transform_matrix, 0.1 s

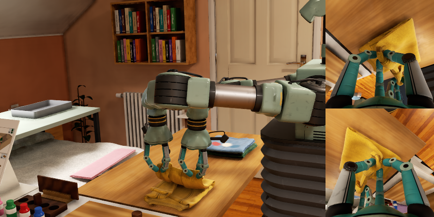R 398 199 90, 6 0 -100, 0 100 0, 18, tips 0 -19 146, 14 8 146, -14 8 145. L 527 199 89, -2 0 -100, 0 -100 0, 15, tips 0 19 146, 12 -8 145, -12 -8 145. Base. Camera -106 1273 558, 48 -85 -21, -87 -49 -5
right matrix: -0.998 -0.003 0.062 0.398 -0.003 1.000 0.001 0.199 -0.062 0.001 -0.998 0.090; gripper: 0.018; thumb: 0.000 -0.019 0.146; index: 0.014 0.008 0.146; middle: -0.014 0.008 0.145
left matrix: 1.000 -0.001 -0.023 0.527 -0.001 -1.000 -0.001 0.199 -0.023 0.001 -1.000 0.089; gripper: 0.015; thumb: 0.000 0.019 0.146; index: 0.012 -0.008 0.145; middle: -0.012 -0.008 0.145
base: 0.000 0.000 0.000

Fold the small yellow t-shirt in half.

right matrix: -0.998 -0.003 0.059 0.398 -0.003 1.000 -0.001 0.166 -0.059 -0.001 -0.998 0.092; gripper: 0.019; thumb: 0.000 -0.020 0.147; index: 0.014 0.009 0.146; middle: -0.015 0.009 0.146
left matrix: 1.000 0.000 -0.023 0.527 0.000 -1.000 -0.001 0.166 -0.023 0.001 -1.000 0.091; gripper: 0.016; thumb: 0.000 0.019 0.147; index: 0.013 -0.008 0.145; middle: -0.013 -0.007 0.145
